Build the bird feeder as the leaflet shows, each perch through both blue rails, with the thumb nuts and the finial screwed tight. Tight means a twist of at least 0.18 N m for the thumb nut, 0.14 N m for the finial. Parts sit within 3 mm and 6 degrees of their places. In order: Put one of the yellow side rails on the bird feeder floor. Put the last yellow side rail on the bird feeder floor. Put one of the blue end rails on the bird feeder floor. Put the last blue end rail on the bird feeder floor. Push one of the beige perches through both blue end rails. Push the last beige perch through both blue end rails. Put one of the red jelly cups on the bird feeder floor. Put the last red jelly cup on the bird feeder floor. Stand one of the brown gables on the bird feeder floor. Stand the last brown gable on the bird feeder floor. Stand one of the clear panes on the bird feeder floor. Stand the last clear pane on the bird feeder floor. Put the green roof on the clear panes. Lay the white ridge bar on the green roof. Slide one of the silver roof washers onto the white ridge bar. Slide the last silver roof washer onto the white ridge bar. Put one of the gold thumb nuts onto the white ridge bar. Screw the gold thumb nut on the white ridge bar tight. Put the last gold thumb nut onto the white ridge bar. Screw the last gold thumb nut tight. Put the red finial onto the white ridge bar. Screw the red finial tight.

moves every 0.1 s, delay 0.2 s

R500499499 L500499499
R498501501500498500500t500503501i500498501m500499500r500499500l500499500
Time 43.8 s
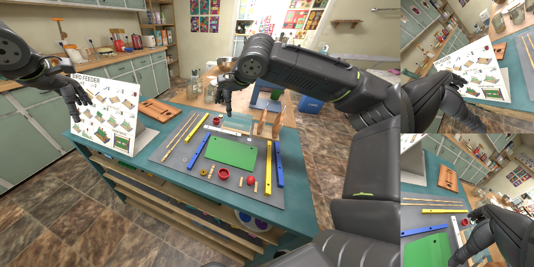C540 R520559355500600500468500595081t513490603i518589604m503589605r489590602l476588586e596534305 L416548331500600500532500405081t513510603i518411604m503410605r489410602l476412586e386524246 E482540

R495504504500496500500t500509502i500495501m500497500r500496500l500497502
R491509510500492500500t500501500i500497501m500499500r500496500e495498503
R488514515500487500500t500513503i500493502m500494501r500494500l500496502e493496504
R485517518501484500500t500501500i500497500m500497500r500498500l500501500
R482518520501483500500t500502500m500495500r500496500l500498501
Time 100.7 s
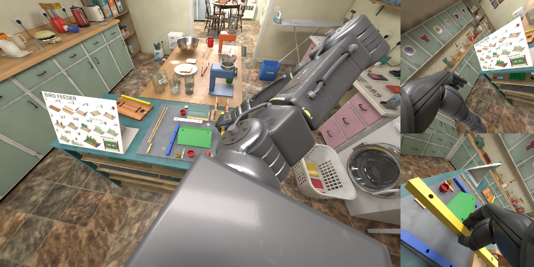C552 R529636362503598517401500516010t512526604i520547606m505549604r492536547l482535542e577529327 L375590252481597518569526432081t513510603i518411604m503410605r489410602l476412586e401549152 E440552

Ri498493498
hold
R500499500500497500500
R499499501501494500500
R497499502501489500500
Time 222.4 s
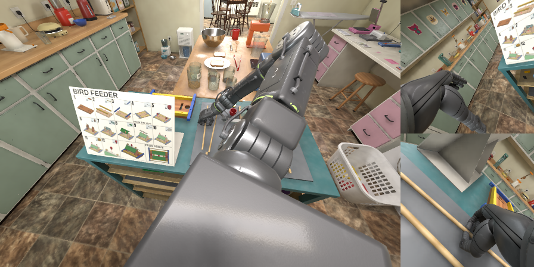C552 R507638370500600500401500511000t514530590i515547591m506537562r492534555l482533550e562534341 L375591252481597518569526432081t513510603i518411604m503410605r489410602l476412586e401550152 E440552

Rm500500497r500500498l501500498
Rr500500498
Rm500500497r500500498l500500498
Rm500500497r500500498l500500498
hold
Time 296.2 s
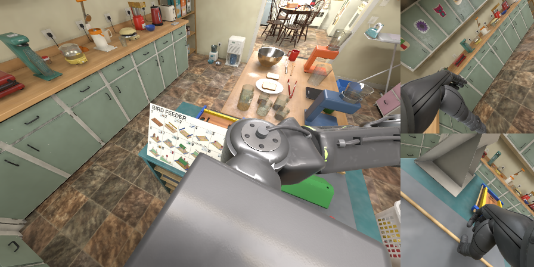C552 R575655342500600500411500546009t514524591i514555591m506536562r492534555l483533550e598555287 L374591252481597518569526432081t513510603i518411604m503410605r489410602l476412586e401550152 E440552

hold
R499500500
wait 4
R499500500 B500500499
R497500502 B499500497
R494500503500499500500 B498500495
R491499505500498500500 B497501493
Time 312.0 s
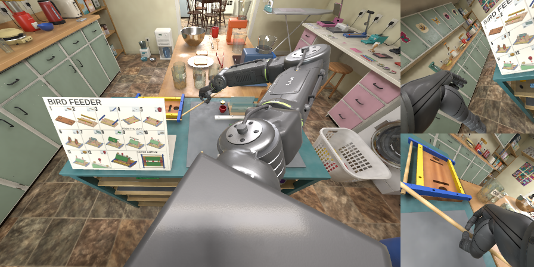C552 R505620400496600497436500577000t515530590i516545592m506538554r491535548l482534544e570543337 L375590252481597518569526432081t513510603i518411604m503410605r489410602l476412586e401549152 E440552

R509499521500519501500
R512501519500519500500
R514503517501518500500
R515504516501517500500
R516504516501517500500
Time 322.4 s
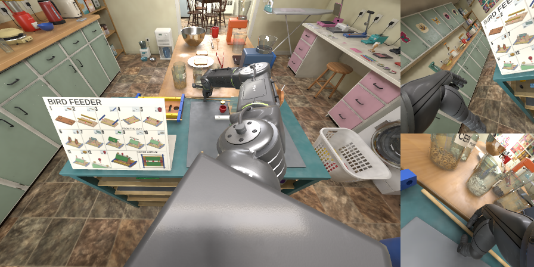C552 R507637425495599484505516599008t514524591i515553591m506536562r491534555l482533549e545560350 L375590251481597518569526432081t513510603i518411604m503410605r489410602l476412586e401549151 E440552

R501499500494501500500t500500501i499503502m499500502r500500501l500500501
R500499500495501500500m500500502
Rt500499501m500500502
Ri499504501m500501501r500500501
hold
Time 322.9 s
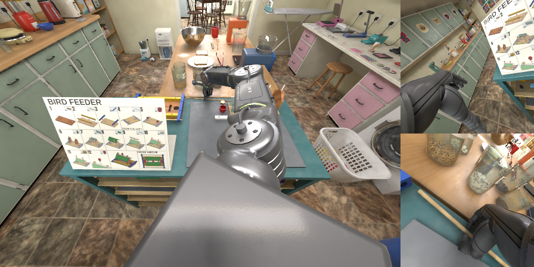C552 R507637425494596474507526596005t514526590i515551591m505536561r491534554l482533549e541562351 L375590251481597518569526432081t513510603i518411604m503410605r489410602l476412586e401549151 E440552

Ri499504501
Rm500500501
Ri499504502
hold
hold
Ri499504502
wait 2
R497500499
R494500499499499499500i499504502
R491499499
R489499498500499498500
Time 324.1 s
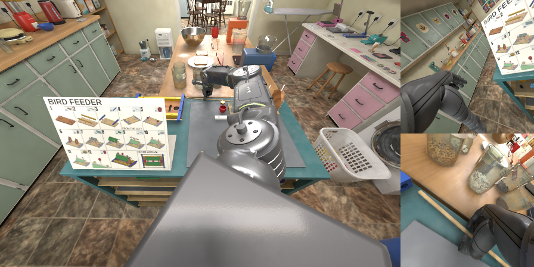C552 R506637425494596473508527596007t514525590i515553591m505536562r491534555l482533550e540562351 L375590252481597518569526432081t513510603i518411604m503410605r489410602l476412586e401549152 E440552

R487499498500499498500
R485499497
R484499498500499499500
R484500498i500501500
R484501499500499499500i500499500
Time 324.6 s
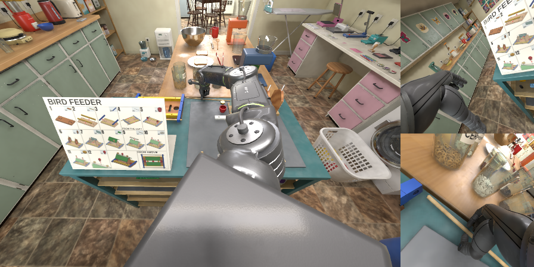C552 R502636425497596473507527596008t514525590i514555593m505537562r491534555l482533550e536563352 L375590252481597518569526432081t513510603i518411604m503410605r489410602l476412586e401549152 E440552

R484501499501499499500
R483500499501499498500i500499500
R483499498
R484499498500499499500
R485499498500499499500
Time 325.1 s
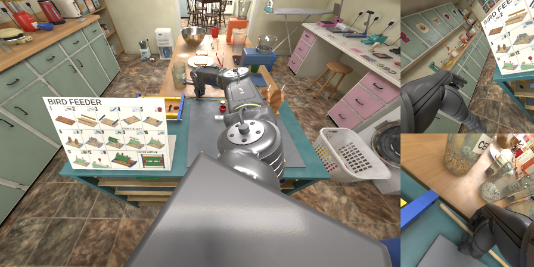C552 R494636425499596474506526596008t514525590i514554592m505536562r491534555l482533550e531564352 L375590251481597518569526432081t513510603i518411604m503410605r489410602l476412586e401549151 E440552

R484498498
R484498498501499499500
R484499499i500499499
R486499499501499498500
R490499499504500498500
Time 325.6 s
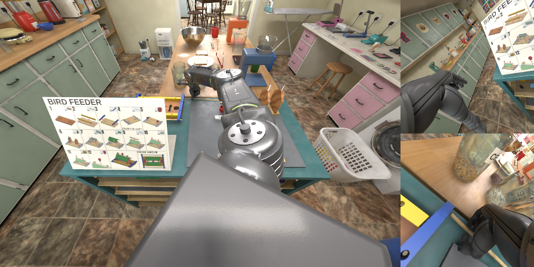C552 R487636425501596474505526596008t514525590i514554592m505536562r491534555l482533550e525565352 L375590251481597518569526432081t513510603i518411604m503410605r489410602l476412586e401549151 E440552

R494499498508500498500
R496500498510500499500
R498500498510499499500
R498500498510499499500
R498500498510499499500
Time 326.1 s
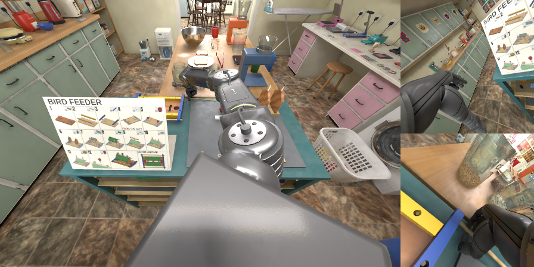C552 R483636425504598481506519598007t514525590i515554591m505536562r491534555l482533550e524566352 L375590251481597518569526432081t513510603i518411604m503410605r489410602l476412586e401549151 E440552

R498500498509500499500
R498500498507500500500
R499500498504500500500
hold
hold
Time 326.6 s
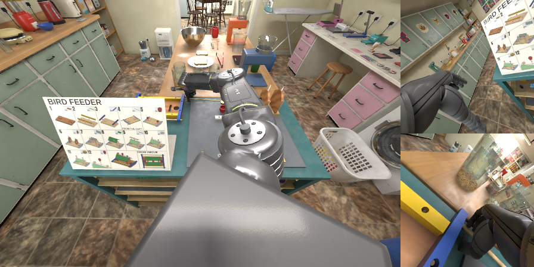C552 R482637425505600495505505600007t514525590i515554591m505536562r491534555l482533550e528565352 L375590251481597518569526432081t513510603i518411604m503410605r489410602l476412586e401549151 E440552

hold
hold
hold
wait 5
R501498498
hold
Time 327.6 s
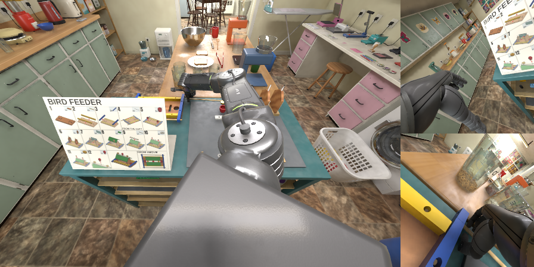C552 R481637425505600496505503600007t514525590i515554591m505536562r491534555l482533550e528565352 L375590251481597518569526432081t513510603i518411604m503410605r489410602l476412586e401549151 E440552

hold
hold
R503498500502501501500i500501500
R504498501503502501500
R504499501
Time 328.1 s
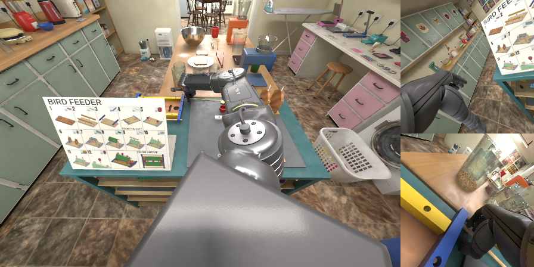C552 R482637425505600496505503600007t514525590i515554591m505536562r491534555l482533550e529565352 L375590251481597518569526432081t513510603i518411604m503410605r489410602l476412586e401549151 E440552

Re498497501
R501500499
hold
hold
Rt500502500i500498500
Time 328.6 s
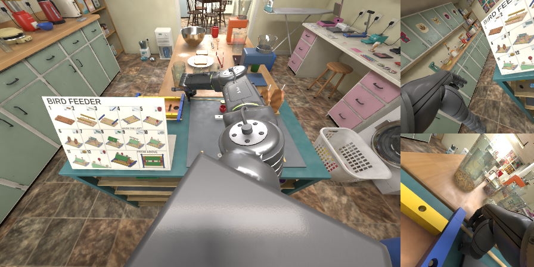C552 R483636426504600499506501600008t514525590i515554591m505537562r491534555l482533550e529563352 L375590251481597518569526432081t513510603i518411604m503410605r489410602l476412586e401548151 E440552

Rt500504500i500495500
hold
Ri500495500
Ri500495500
Rt500502500i501495500
Rt500502500i501495500
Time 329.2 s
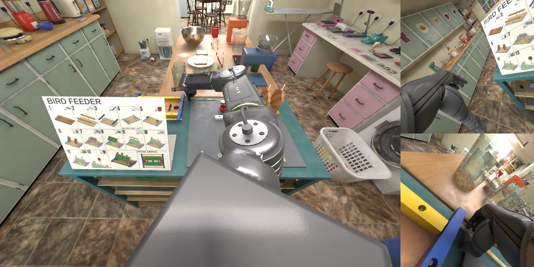C552 R483636426504600499506501600002t514529590i515550592m505536562r491534555l482533550e529563352 L375590251481597518569526432081t513510603i518411604m503410605r489410602l476412586e401548151 E440552

Rt500503500i500499500
Rt500501499i500498499
Rt501503497i501496497m500500498r500500498l501500498
Rm500500497
Rt501505498i501495498r500500498
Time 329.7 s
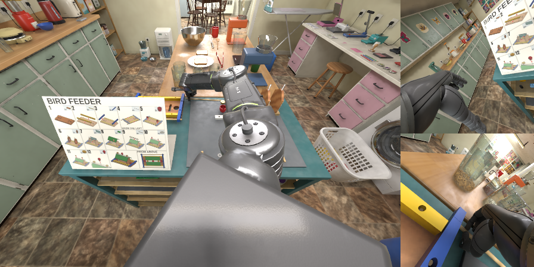C552 R483636426504600499506501600000t514530591i516546592m505536562r491534555l482533550e529563352 L375590251481597518569526432081t513510603i518411604m503410605r489410602l476412586e401548151 E440552

Rm500500497r500500498l500500498
Rm500500497r500500498
Rt500505498r500500498l500500498
hold
Rm500500497r500500498l500501498
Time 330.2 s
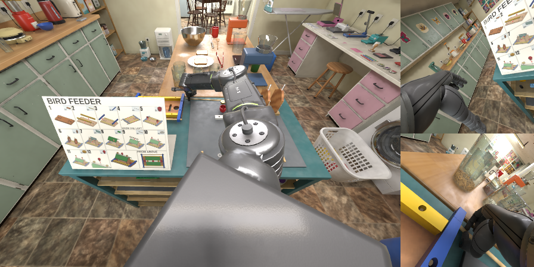C552 R483636426504600499506501600000t515530591i516546592m505537558r491534552l482533546e529563352 L375590251481597518569526432081t513510603i518411604m503410605r489410602l476412586e401548151 E440552

hold
hold
Rm500501499r500501498
hold
hold
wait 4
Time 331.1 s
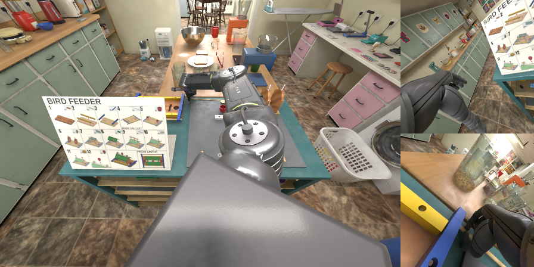C552 R483636426504600499506501600000t515530591i516546592m505538554r492535548l482534544e529563352 L375590251481597518569526432081t513510603i518411604m503410605r489410602l476412586e401548151 E440552

R500500499
R500501499
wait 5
R500499498501500501500
R500497498501500502500
R500494498
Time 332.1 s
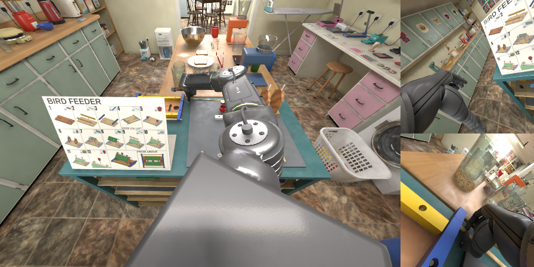C552 R482636426504600499507501600000t515530590i516545592m505538554r492535548l482534544e529563353 L375590251481597518569526432081t513510603i518411604m503410605r489410602l476412586e401548151 E440552

R500493498500501502500
R500492498500501503500
R500493498500500503500
R500493498501500503500
R501493498
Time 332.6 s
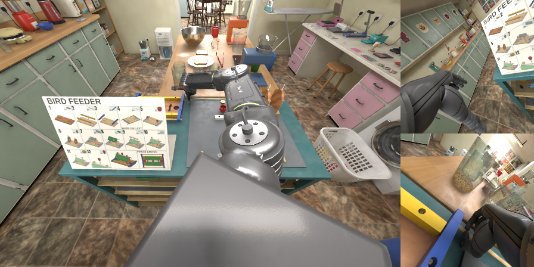C552 R482635425501600499507501600000t514530590i516545592m505538554r492535548l482534544e531562352 L375590251481597518569526432081t513510603i518411604m503410605r489410602l476412586e401548151 E440552

R500493498500500502500
R500494498500500502500
R500495498500500502500
R500496498
hold
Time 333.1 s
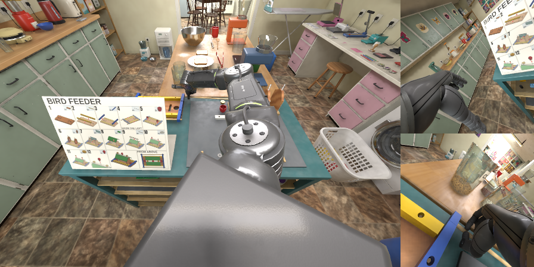C552 R482632425497600500507500600000t514530590i516545592m505538554r492535548l482534544e533561352 L375590251481597518569526432081t513510603i518411604m503410605r489410602l476412586e401548151 E440552

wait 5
R500497499
R499496500
R499496500
hold
hold
